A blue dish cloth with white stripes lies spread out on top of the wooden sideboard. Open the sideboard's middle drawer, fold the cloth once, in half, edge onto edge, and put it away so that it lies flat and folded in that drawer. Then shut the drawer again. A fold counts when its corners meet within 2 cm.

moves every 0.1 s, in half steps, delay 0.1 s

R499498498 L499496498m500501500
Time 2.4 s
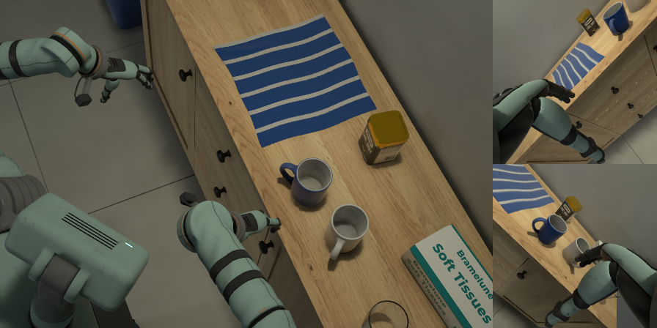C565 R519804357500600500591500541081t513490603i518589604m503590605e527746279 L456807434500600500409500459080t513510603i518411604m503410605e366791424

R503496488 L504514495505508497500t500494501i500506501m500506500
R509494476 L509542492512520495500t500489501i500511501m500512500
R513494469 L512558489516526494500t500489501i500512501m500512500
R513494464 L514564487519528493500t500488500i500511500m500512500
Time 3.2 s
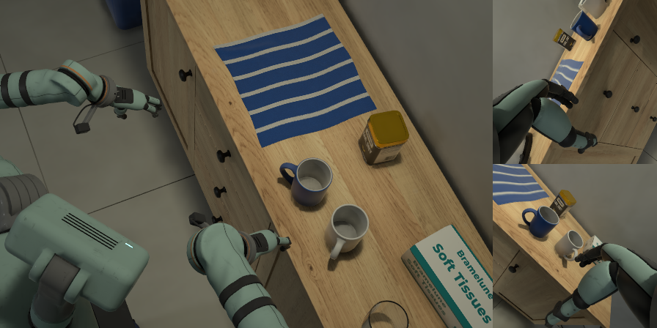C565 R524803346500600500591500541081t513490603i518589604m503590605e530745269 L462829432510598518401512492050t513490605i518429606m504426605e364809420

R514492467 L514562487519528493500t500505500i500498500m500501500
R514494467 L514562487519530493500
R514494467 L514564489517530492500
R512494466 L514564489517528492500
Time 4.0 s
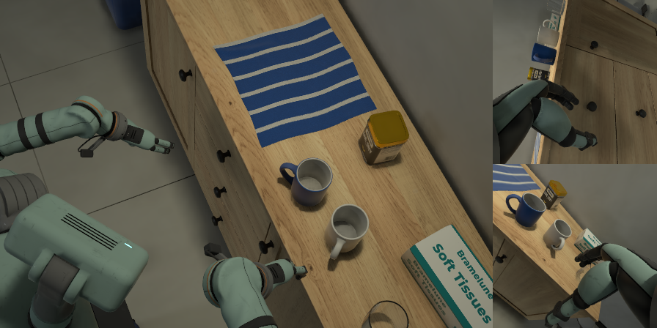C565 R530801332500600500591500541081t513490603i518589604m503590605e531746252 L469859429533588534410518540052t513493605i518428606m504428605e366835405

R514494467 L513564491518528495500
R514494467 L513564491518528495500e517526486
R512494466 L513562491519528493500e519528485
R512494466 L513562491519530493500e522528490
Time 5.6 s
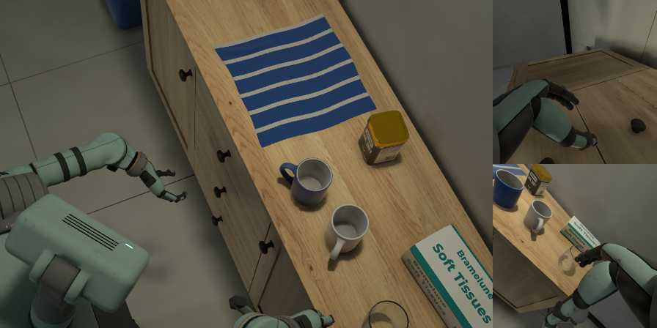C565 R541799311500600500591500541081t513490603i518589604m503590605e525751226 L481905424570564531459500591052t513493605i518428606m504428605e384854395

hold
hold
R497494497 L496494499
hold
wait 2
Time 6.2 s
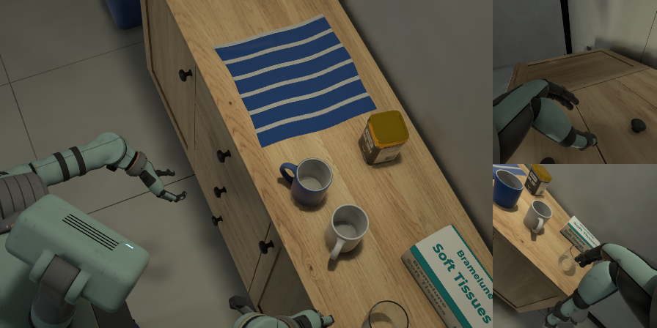C565 R540799311500600500591500541081t513490603i518589604m503590605e525751226 L480904424570564531459500591052t513493605i518428606m504428605e383854395

R498500499 L500500500
R500514500e515530505 L498512499499500502500e503510505
R502532501499500502500e527562506 L497530497e499526510
R504546499e531578507 L499546498e497540510
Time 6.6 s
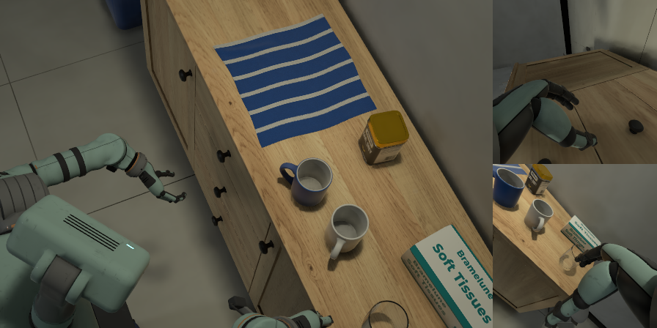C565 R540802311500600500591500541081t513490603i518589604m503590605e526753226 L480907424570565531459500591052t513493605i518428606m504428605e384855395

R502548499e530576505 L500548500500500500500e500542508
R498542499e525568505 L500540500e500540508
R494528498e523562507 L498526499e495538509
R493510496501500498500e517550505 L500510500501500498500e493528510
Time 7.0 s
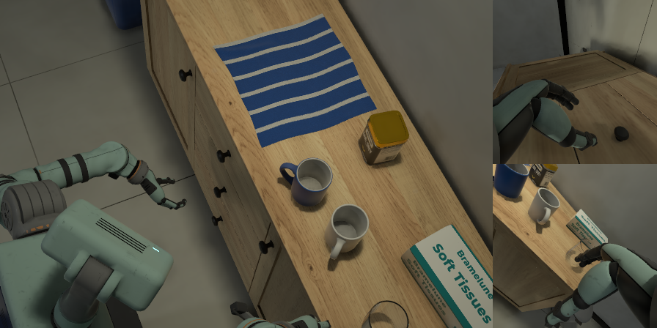C565 R541813311499600500591501541081t513490603i518589604m503590605e533770227 L480918424569565531459500591052t513493605i518428606m504428605e383864397

R493494496e510524503 L502496501
L500492500501500498500
hold
R499500498500500500500
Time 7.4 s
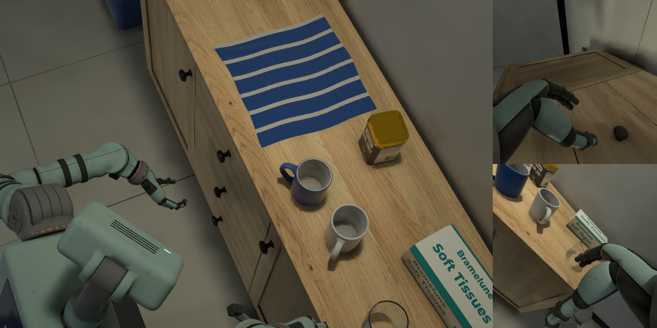C565 R540812311500600500591500541081t513490603i518589604m503590605e535776228 L480918424570564531459500591052t513493605i518428606m504428605e381867399

hold
L513512504
L541536516
L562552524
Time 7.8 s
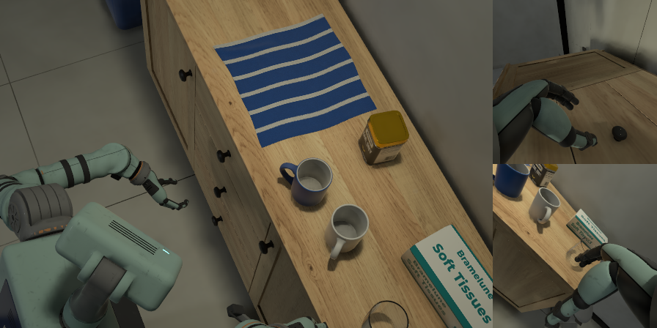C565 R540813310500600500591500541081t513490603i518589604m503590605e535776228 L483921425570564531459500591052t513493605i518428606m504428605e383868399

L567558526
L565558526502500501500
L560554524
L554546522
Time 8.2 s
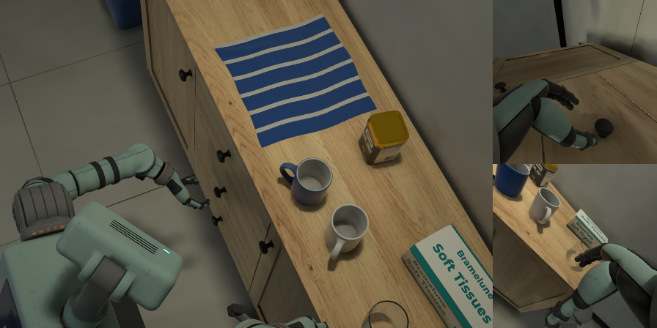C565 R540813311500600500591500541081t513490603i518589604m503590605e535776228 L498934431571564531460500592052t513493605i518428606m504428605e402875401

L543536517
R498498499 L533528514
L531526513
L526520510
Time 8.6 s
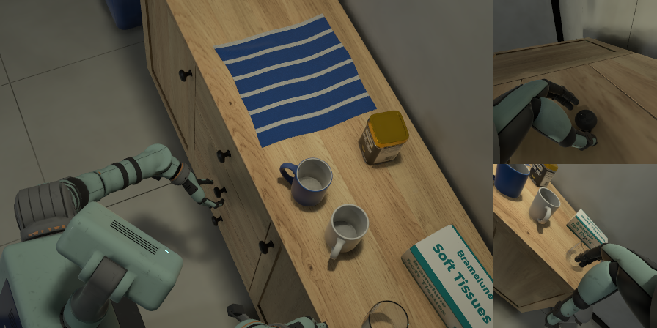C565 R540813311500600500591500541081t513490603i518589604m503590605e535776228 L507943436570564531460500592052t513493605i518428606m504428605e419877403

L513508504
hold
hold
Lt500496500i500504500m500505500
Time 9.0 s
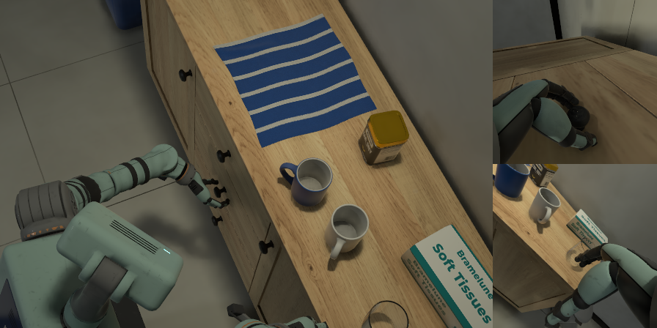C565 R540813311500600500591500541081t513490603i518589604m503590605e535776228 L510945437570564531459500591052t513493605i518428606m504428605e425877404

hold
Lm500505500
Lt500496500i500505500m500505500
Li500505500m500505500
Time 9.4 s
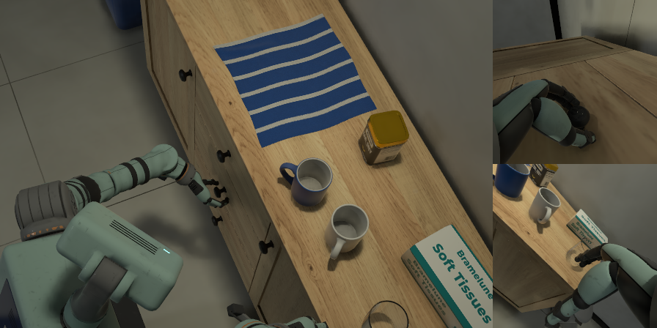C565 R540813311500600500591500541081t513490603i518589604m503590605e535776228 L510945437570564531459500591044t513490605i518432606m504433605e425877404

Lt500496500i500505500m500505500
Lt500496500i500506500m500505500
Lt500496500i500506500m500505500
Lt500495500i500507500m500505500
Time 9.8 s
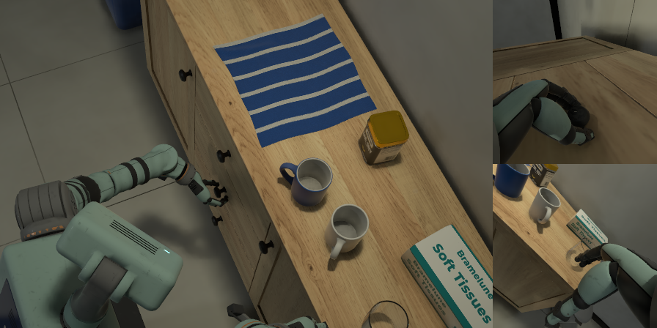C565 R540813311500600500591500541081t513490603i518589604m503590605e535776228 L510945437570564531459500591033t513485605i518439606m504439605e425877404

Lt500495500i500507500m500505500
Lt500494500i500507500m500505500
Lt500499499i500501499m500505500
Lm500505500
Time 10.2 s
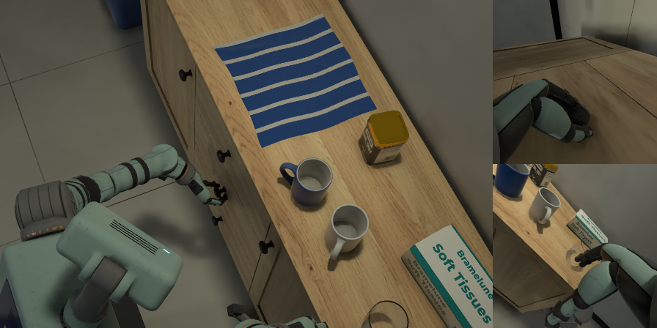C565 R540813311500600500591500541081t513490603i518589604m503590605e535776228 L510945437570564531459500591025t513482605i518444607m504445605e425877404

Lm500505500
Lm500505500
Lt500499500m500505500
Lm500505500
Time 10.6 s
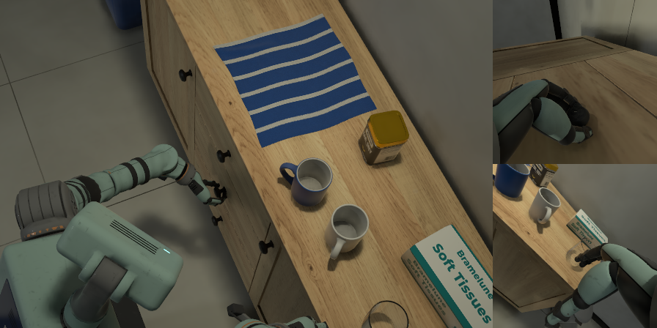C565 R540813311500600500591500541081t513490603i518589604m503590605e535776228 L510945437570564531459500591023t513483604i518443605m504451606e425877404

L498496499t500494499i500504499m500502499
Lt501480496i499512497m500505497
Lt503469489i499519493m500509494
Lt503469489i499520493m500510495
Lt503476492i499515495m500508496
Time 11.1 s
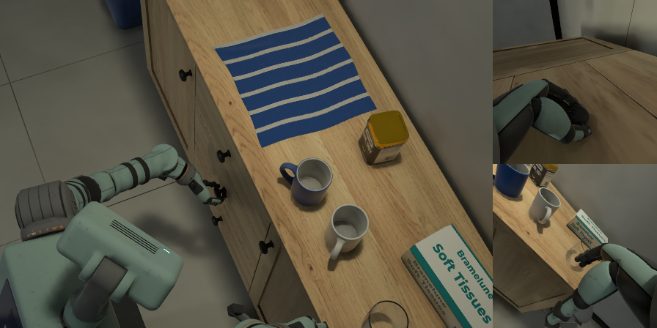C565 R541813311500600500591500541081t513490603i518589604m503590605e535776228 L510945437570564531459500591018t512479604i518445605m503452605e426877404

Lt503474491i499517494m501509496
Lt504471489i499519493m501510495
Lt504469487i500520492m501511494
L489494495
L475494486
L453494476t504470488
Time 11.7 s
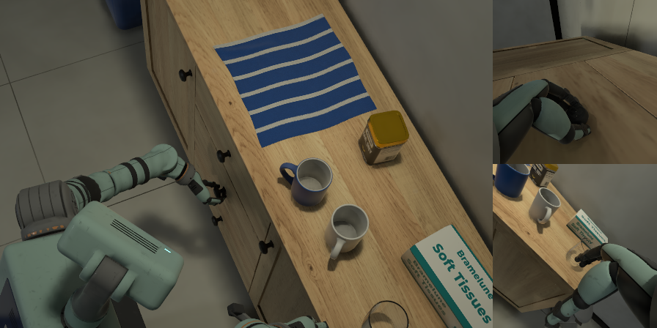C565 R541813311500600500591500541081t513490603i518589604m503590605e535776228 L509945437570564531460500591018t512479604i519445605m503452605e425877404

L429494466
L412494459
L409494456
L409494456
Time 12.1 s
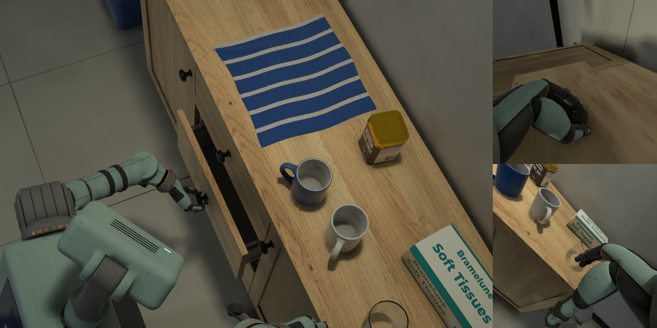C565 R540813311500600500591500541081t513490603i518589604m503590605e535776228 L495945430570564531459500591018t512479604i520446605m503452605e411878399

L410494459
L409494456
L409494456t505469487e428482462
L409494456
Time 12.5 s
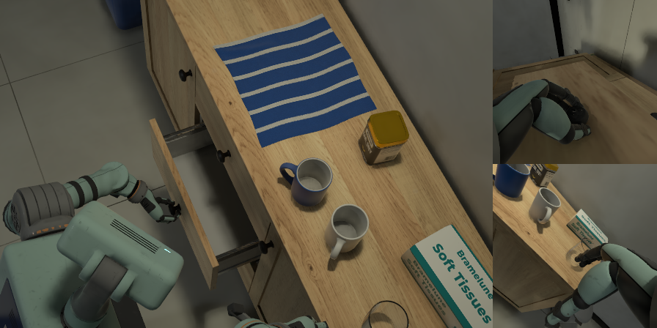C565 R540813311500600500591500541081t513490603i518589604m503590605e535776228 L476945422570564531459500591018t512479604i520446605m503452605e394877390

L409494456
L409496456
L411496457
L420494462
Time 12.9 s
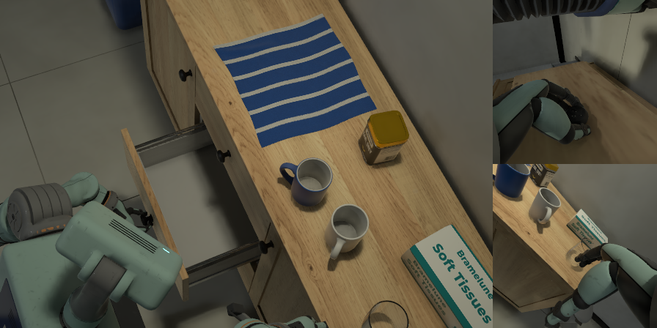C565 R540813311500600500591500541081t513490603i518589604m503590605e535776228 L457945413570564531459500591018t512479604i520446605m503452605e380873381

L438494469
L460494480t503482495i498511496m500506497
L481494488t500498500i500501500m500501500
Lt500501500i500499500m500499500
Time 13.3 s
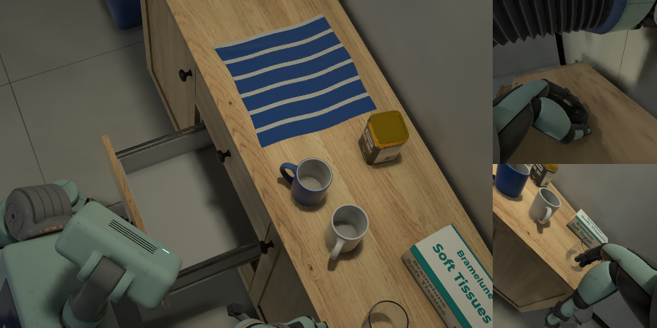C565 R540813311500600500591500541081t513490603i518589604m503590605e535776228 L447945409570564531459500591018t512480604i520445605m503451605e373869374

L493496494t500501500i500499500m500498500
Lt500500499i500498500m500498500
Lt500501500i500498500m500497500
Lt501505500i499492500m500489500
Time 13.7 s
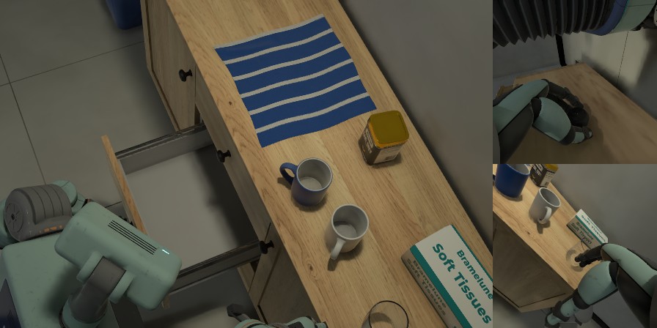C565 R540813311500600500591500541081t513490603i518589604m503590605e535776228 L446945408570564531459500591025t512484604i520443605m503449605e373869373

L498496499t501510500i499488500m501483499
Li498491500m501483499
Lt500503500m500491500
Lt500499500
